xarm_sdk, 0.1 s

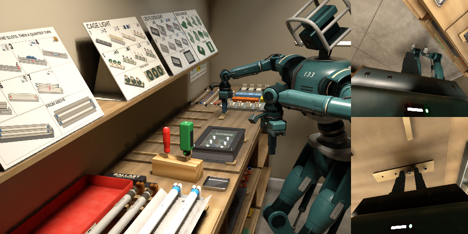R 260 -618 40, 0 0 -100, -49 -87 0, 24. L 370 277 141, -1 1 -100, 0 -100 -1, 0. Base. Camera 947 1518 675, -17 -94 -29, -98 19 -2
right.set_servo_cartesian([259.8, -618.2, 40.3, 179.9, -0.3, -29.7])
right.set_gripper_position(187)
left.set_servo_cartesian([369.5, 277.4, 140.8, -179.7, 0.4, 0.2])
left.set_gripper_position(0)
base.move(0.0, 0.0, 0.0)

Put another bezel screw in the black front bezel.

right.set_servo_cartesian([260.0, -618.3, 39.5, 179.9, -0.4, -29.6])
right.set_gripper_position(1)
left.set_servo_cartesian([369.5, 277.5, 140.8, -179.7, 0.4, 0.2])
base.move(0.1, 0.1, 0.0)
